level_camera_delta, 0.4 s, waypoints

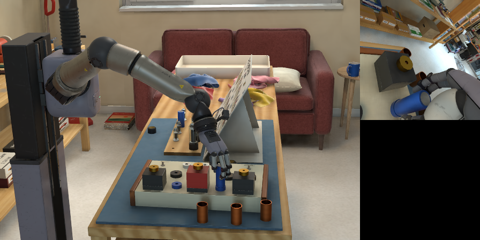R 90 616 1402, 3 100 1, 39 0 -92, 35, tips 12 16 104, 20 63 105, 5 63 105, -8 34 55. Base. Camera 718, -1 31 95, 100 3 0

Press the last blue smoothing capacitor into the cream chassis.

R492438545499489500499t500500500i500500500m500501500r500500500 B500500500
